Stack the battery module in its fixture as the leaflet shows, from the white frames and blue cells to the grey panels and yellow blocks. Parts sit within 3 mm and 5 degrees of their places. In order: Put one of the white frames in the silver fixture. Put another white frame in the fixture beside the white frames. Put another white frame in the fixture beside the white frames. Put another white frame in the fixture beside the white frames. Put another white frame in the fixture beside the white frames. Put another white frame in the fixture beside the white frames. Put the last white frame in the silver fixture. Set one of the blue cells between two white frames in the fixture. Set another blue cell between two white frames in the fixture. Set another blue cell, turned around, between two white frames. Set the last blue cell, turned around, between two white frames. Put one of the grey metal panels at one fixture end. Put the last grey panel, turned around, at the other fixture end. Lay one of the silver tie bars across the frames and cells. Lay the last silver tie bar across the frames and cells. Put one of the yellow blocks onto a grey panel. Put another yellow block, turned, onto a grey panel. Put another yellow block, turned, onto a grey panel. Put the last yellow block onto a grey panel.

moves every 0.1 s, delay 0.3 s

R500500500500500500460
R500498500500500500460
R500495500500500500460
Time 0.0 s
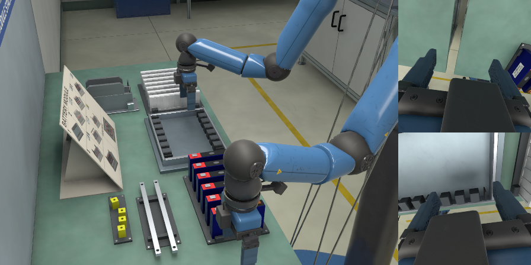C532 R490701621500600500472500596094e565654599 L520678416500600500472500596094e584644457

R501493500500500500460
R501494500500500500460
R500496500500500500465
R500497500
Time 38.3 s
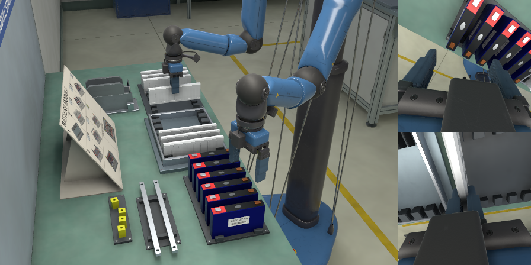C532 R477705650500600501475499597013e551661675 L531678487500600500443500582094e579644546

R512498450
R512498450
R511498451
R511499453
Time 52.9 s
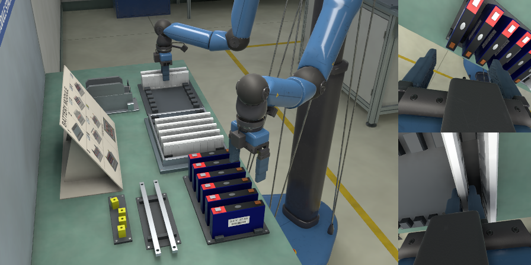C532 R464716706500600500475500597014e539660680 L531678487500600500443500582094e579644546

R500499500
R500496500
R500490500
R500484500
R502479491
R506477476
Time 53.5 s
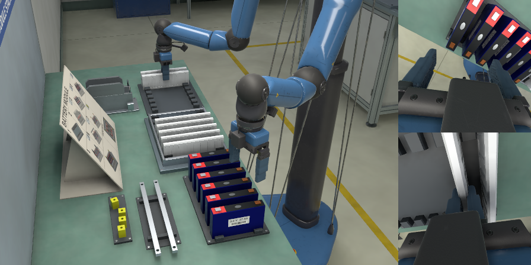C532 R464715706500600500475500597014e539660680 L531678487500600500443500582094e579644546

R510483462
R511491454
R512496451
R512498451
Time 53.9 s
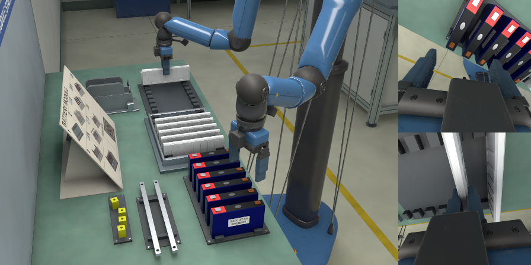C532 R465707699500600500476500597014e540660679 L531678487500600500443500582094e579644546

R512499451
R512499450
R511499450
R511498450
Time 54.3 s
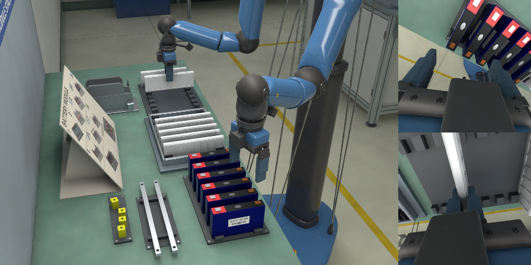C532 R470705678500600501475499597014e548661676 L531678487500600500443500582094e579644546

R512498451499500500500
R512499451
R512499450
R512498450
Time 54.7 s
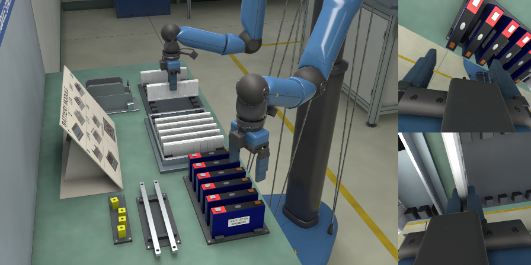C532 R476704653500600501475499597014e551661675 L531678487500600500443500582094e579644546

R511498452
R510499454
R508502463
R505504476
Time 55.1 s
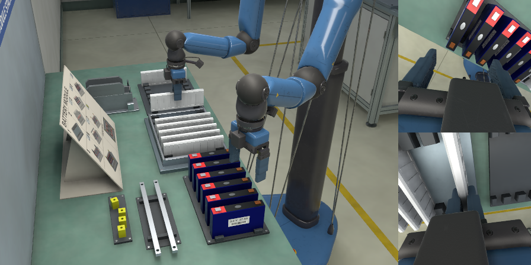C532 R480704634500600501475499597014e548661674 L531678487500600500443500582094e579644546

R502504488
R501502496
hold
hold
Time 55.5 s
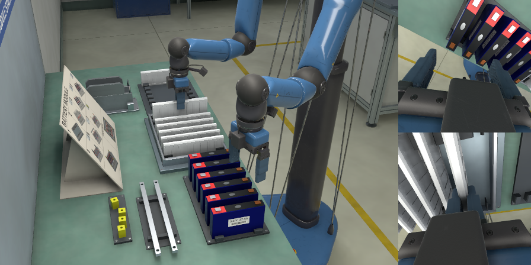C532 R483705620500600500475500597014e544660670 L531678487500600500443500582094e579644546

hold
R500502500
R501506501
R501508501
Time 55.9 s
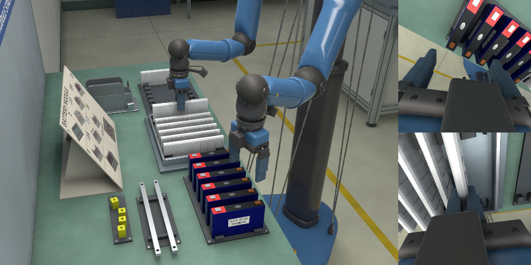C532 R483705619500600500475500597014e544660669 L531678487500600500443500582094e579644546

R500509501
R500511500
R500513500
R501512500
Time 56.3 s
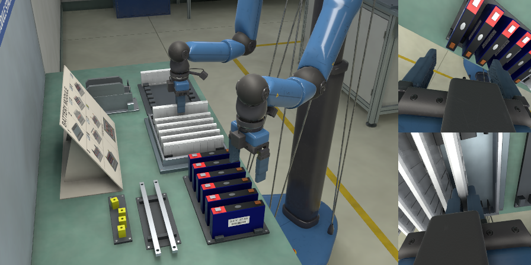C532 R483709619500600500475500597014e544660670 L531678487500600500443500582094e579644546

R501510500
R500506500
hold
hold
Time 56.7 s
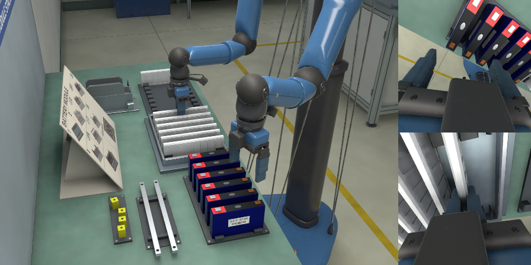C532 R483714619500600500475500597014e545660670 L531678487500600500443500582094e579644546

hold
R500499500
hold
hold
hold
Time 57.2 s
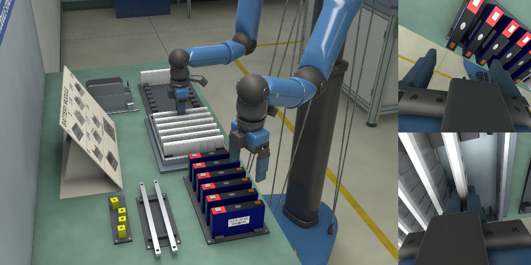C532 R483715619500600500475500597014e545660670 L531678487500600500443500582094e579644546

R500500500500500500514
hold
hold
hold
hold
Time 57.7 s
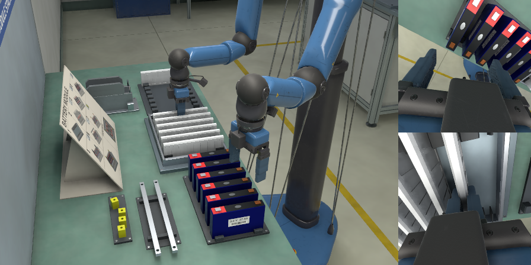C532 R483715619500600500475500597014e545660670 L531678487500600500443500582094e579644546

hold
hold
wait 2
R500496500
R501492501
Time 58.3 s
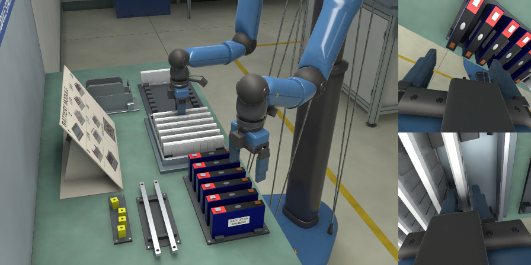C532 R483715619500600500475500597028e545660670 L531678487500600500443500582094e579644546

R501483501
R500473501
R496472514
R493478530
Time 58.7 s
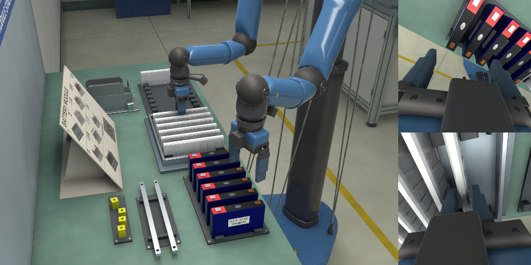C532 R483711620500600500475500597028e545660670 L531678487500600500443500582094e579644546

R491487542
R489495547
R489500550
R488501549
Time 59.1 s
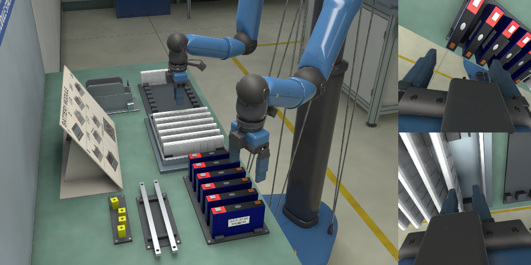C532 R481701628500600500475500597028e545660671 L531679487500600500443500582094e579644546

R488501549
R488501549
R489501549
R489500549
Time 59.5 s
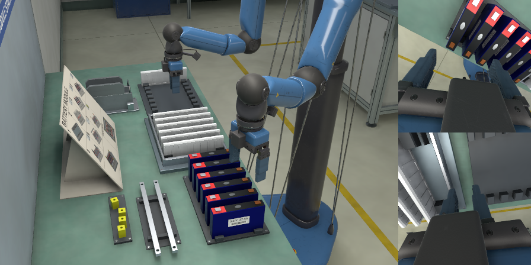C532 R476701650500600499475501597028e550661675 L531678487500600500443500582094e579644546

R488500550
R488501550
R487501549
R488500549
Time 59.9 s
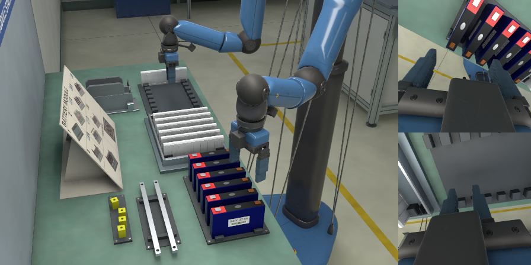C532 R471701674500600499475501597028e549661675 L531678487500600500443500582094e579644546

R488500549
R488501549
R488501547
R489502544
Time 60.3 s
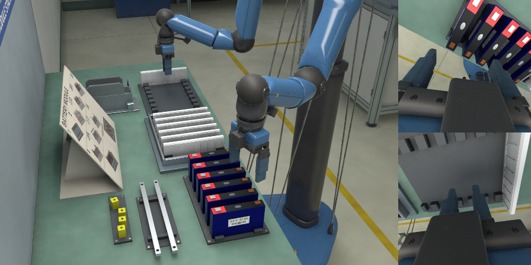C532 R467701693500600499475501597028e544660677 L531678487500600500443500582094e579644546

R492504533
R496505520
R498504509
hold
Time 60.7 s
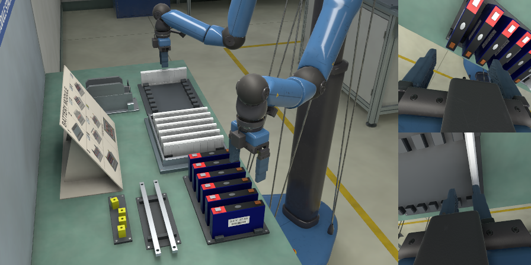C532 R462703714500600499475501597028e534659683 L531678487500600500443500582094e579644546

hold
hold
R500506500
R500514500
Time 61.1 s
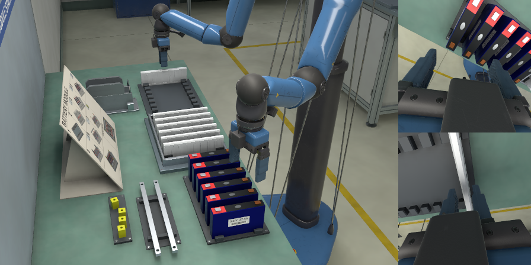C532 R461704716500600500475500597028e533658684 L531678487500600500443500582094e579644546

R501521499
R500524499
R500522500
R500516500
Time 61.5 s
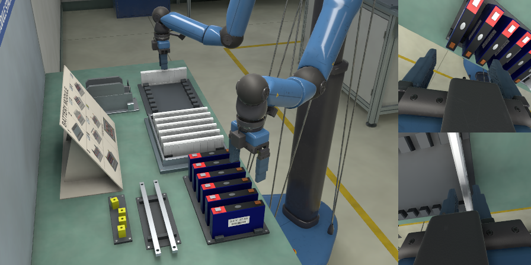C532 R461708716500600500475500597028e533658684 L531678487500600500443500582094e579644546

R500508500
hold
hold
R500500500500500500479
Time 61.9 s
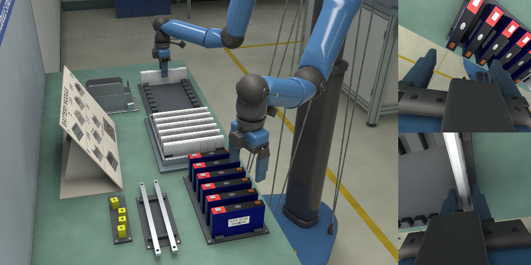C532 R461716716500600500475500597028e534659683 L531678487500600500443500582094e579644546

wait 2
R500499501
hold
R501500500
hold
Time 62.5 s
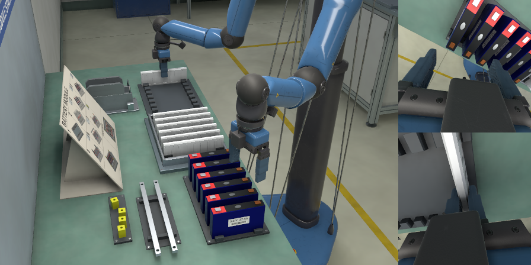C532 R461717716500600500475500597016e534659683 L531678487500600500443500582094e579644546

R501498500
R500494500
R500486500
R500480497
R504478484
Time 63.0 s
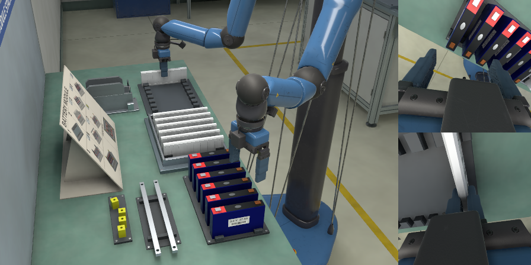C532 R461716716500600500475500597014e534659683 L531678487500600500443500582094e579644546

R508479468
R510487457
R511494452
R512497451
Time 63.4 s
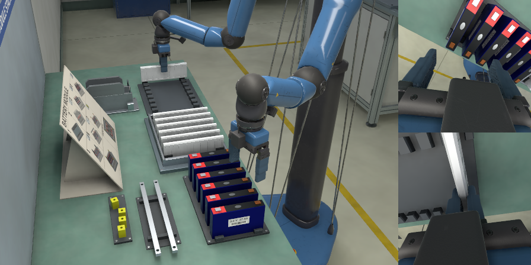C532 R462709713500600500476500597014e535659682 L531678487500600500443500582094e579644546

R512498451
R512499451
R512499451
R511498451
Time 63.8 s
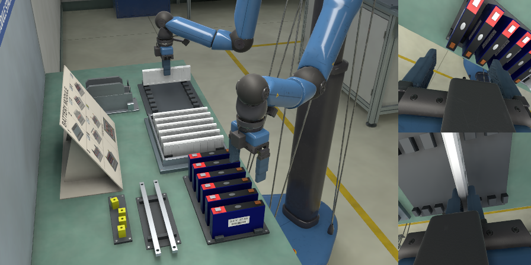C532 R467705690500600501475499597014e545660676 L531678487500600500443500582094e579644546

R511498451
R511498450
R512499450
R512499450
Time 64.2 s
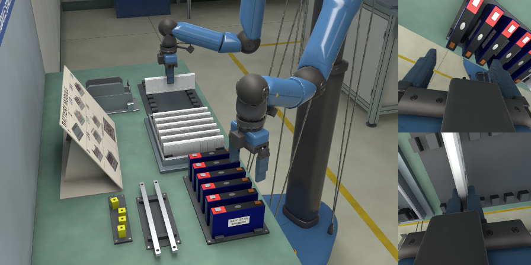C532 R471704671500600501475499597014e550661675 L531678487500600500443500582094e579644546

R511498451
R511499454
R510500458
R506503469
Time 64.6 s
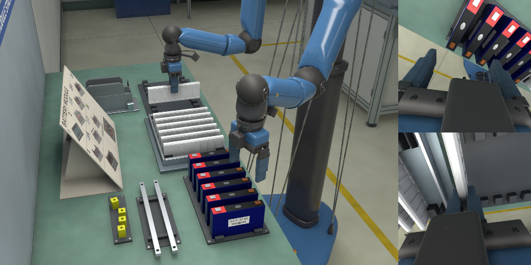C532 R476704649500600501475499597014e550661675 L531678487500600500443500582094e579644546

R503505482
R501503493
hold
hold
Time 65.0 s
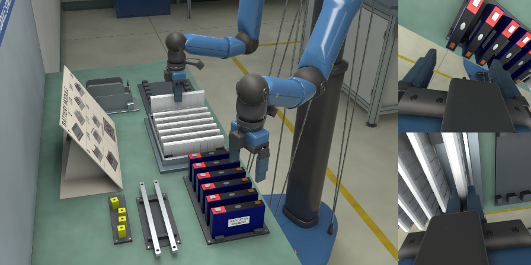C532 R480705631500600501475500597014e546660672 L531678487500600500443500582094e579644546

R501499500
R501500499
R500503499
R500506500
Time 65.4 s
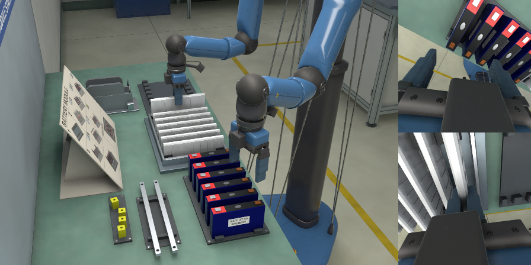C532 R480705630500600500475500597014e546660672 L531678487500600500443500582094e579644546

R500507500
R500508500
R500511500
R501513500
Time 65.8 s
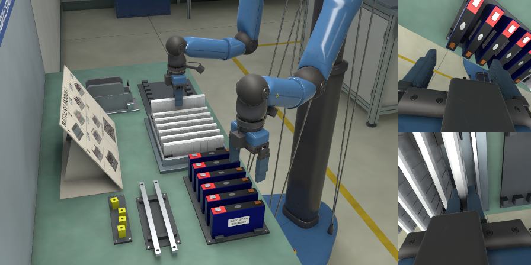C532 R481707629500600500475500597014e547660672 L531678487500600500443500582094e579644546

R501513501
R500510500
R500505500
hold
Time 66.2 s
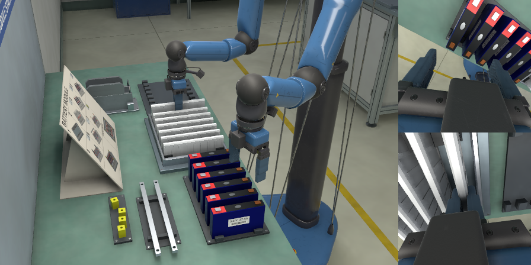C532 R481712629501600500475500597014e547661673 L531678487500600500443500582094e579644546

hold
R500501500500500500514 L500500500500500500460
L500500500500500500460
L500499500500500500460
hold
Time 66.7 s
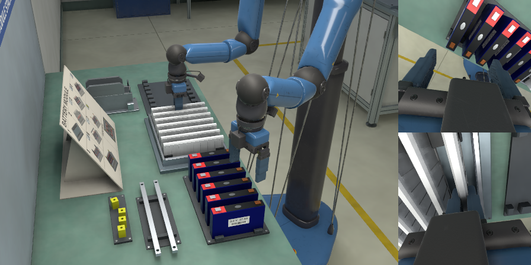C532 R481715629500600500475500597014e547661673 L531678487500600500443500582094e579644546

L500500500500500500460
L500500500500500500467
hold
hold
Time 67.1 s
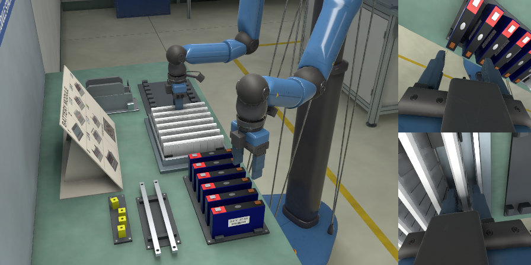C532 R481715629500600500475500597028e547661673 L531678487500600500443500582058e579644546

R501497501 L499501504499501501500
R500493501 L497502510498502502500
R500485500 L493506520498503501500
R500475500 L488509532499506501500
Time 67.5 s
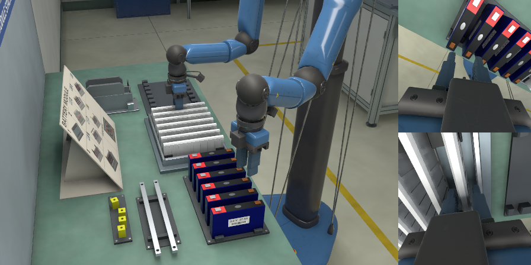C532 R481715629500600500475500597028e547661673 L531678487500600500443500582032e579644546

R497472510500503500500 L484512542500508500500
R491475527500509500500 L482513546501508499500
R487482541500514500500 L482514547501508499500
R484491548500516500500 L482514547501509499500
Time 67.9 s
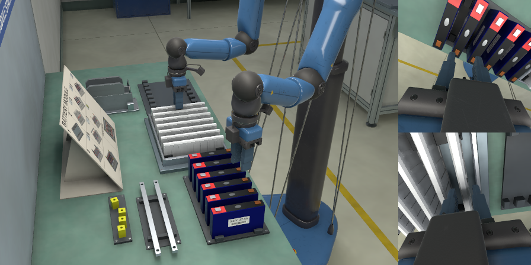C532 R481707630500600500476500597028e547661673 L527682498498600498449501586032e581648553

R484497550500517500500 L482513548501509499500
R484499551501517500500 L483513547501509499500
R484499551501518500500 L483514545501508500500
R483499551501518500500 L484515543501508500500
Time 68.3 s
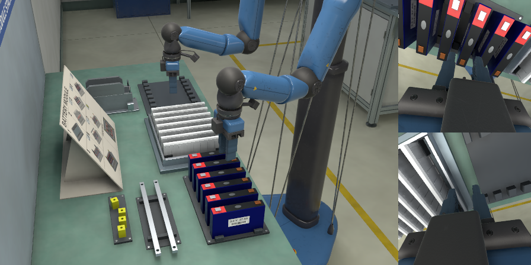C532 R475700648500600499497501600028e548661674 L519688519500600499461501592032e582652563

R483498552501518500500 L487514535501506500500
R483498552501517500500 L492511522501504500500
R484499550501517500500 L496507510
R485498547501516500500 L499503503
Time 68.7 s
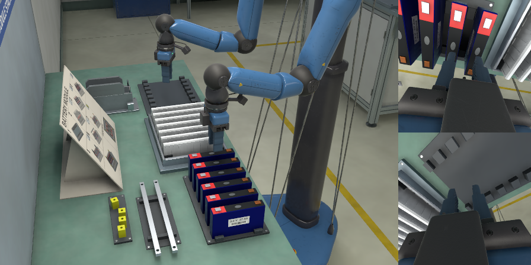C532 R467699671500600499524501597028e546660675 L512694539501600500473501596032e582654572

R487498539501514500500
R491499527501510500500
R495500515501505500500
R498500506
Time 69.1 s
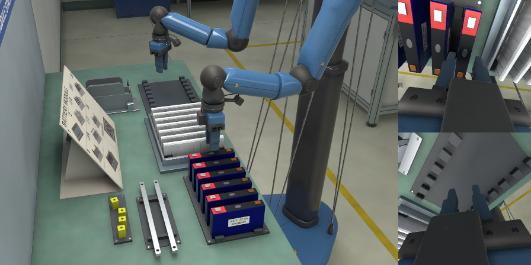C532 R461699692500600499547501588028e538660678 L511697543500600500475500597032e582655574

hold
hold
L500505500
L499512500
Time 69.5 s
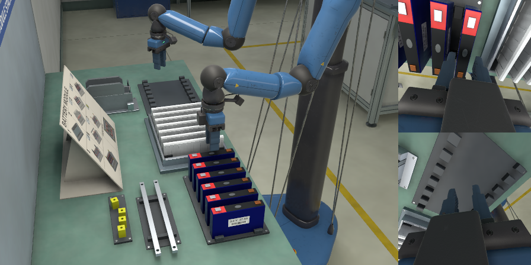C532 R459699698500600500553500585028e534659680 L511697543500600500475500597032e582655574

L499518500
L499522500
L500519500
L501513500
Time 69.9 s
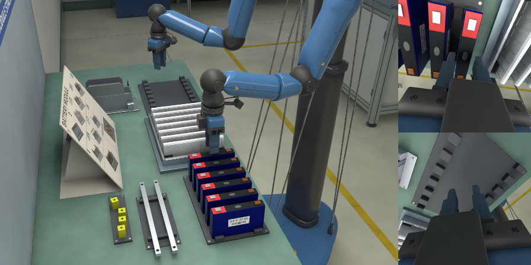C532 R459699698500600500553500585028e534659680 L510701543500600500475500597032e583655574

L501507500499501501500
hold
L500500500500500500500
hold
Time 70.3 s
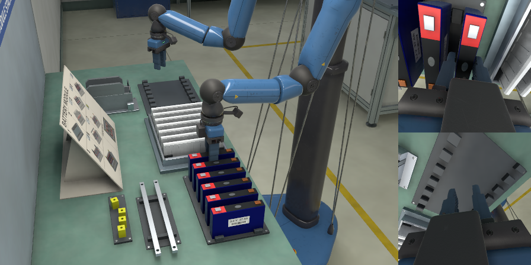C532 R459699698500600500553500585028e534659680 L510708543500600500476500597032e584655574

hold
L500499500500500500482
hold
hold
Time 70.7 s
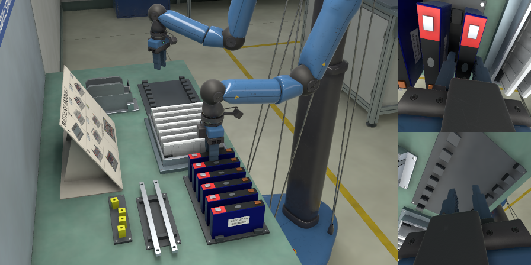C532 R459699698500600500553500585028e534659680 L510708543500600500476500597032e584655574

hold
hold
L500500500
L500499500
L500493500
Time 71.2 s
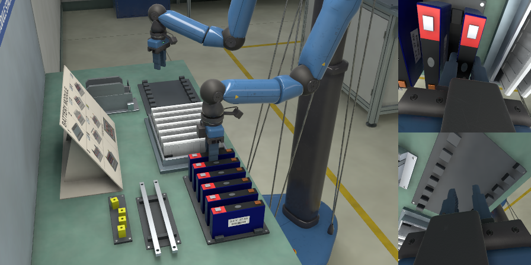C532 R459699698500600500553500585028e534659680 L510708543500600500476500597026e584655574

L499484502
L495471511500500501500
R501499501 L492461522
L489462534499500502500
L486467541
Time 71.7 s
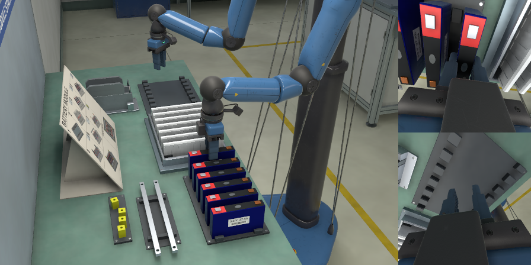C532 R459699697500600500553500585028e534659680 L510704544500600500476500597026e583655574

L485474545500500502500
L484478547500500503500
L483485549
L482490549500500502500
